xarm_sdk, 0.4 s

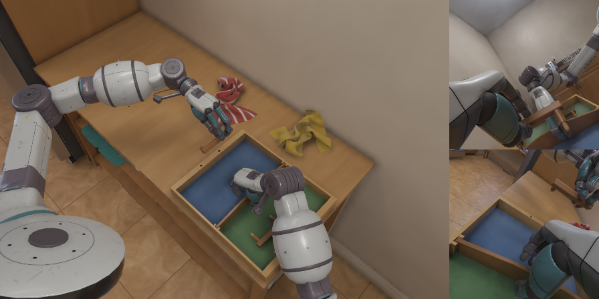R 679 -3 52, 1 1 -100, 8 100 1, 40, tips 21 28 153, 30 88 155, 6 88 155. L 728 163 202, 0 -65 -76, 0 76 -65, 10, tips 21 -41 153, 30 -71 155, 5 -72 154. Base. Camera 227 -364 1114, 41 42 -81, 70 -71 -1
right.set_servo_cartesian([679.3, -2.5, 52.3, 179.2, 0.4, 175.7])
right.set_gripper_position(285)
right.move_thumb(21.1, 27.8, 152.9)
right.move_index(29.9, 88.3, 154.5)
right.move_middle(6.2, 88.0, 154.6)
left.set_servo_cartesian([727.8, 163.2, 201.7, -139.8, 0.0, -180.0])
left.set_gripper_position(73)
left.move_thumb(20.9, -40.9, 153.0)
left.move_index(29.8, -70.7, 155.0)
left.move_middle(5.2, -72.3, 154.2)
base.move(0.0, 0.0, 0.0)

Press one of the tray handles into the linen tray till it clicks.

right.set_servo_cartesian([679.3, -0.6, 90.9, 178.4, 0.4, 175.7])
right.set_gripper_position(287)
right.move_thumb(21.3, 27.3, 153.0)
right.move_index(29.2, 88.6, 154.7)
right.move_middle(6.2, 87.4, 154.6)
left.set_servo_cartesian([727.7, 163.4, 201.8, -139.7, 0.0, -180.0])
left.set_gripper_position(0)
left.move_thumb(24.2, -63.7, 145.1)
left.move_index(29.7, -54.1, 148.0)
left.move_middle(5.7, -65.4, 151.3)
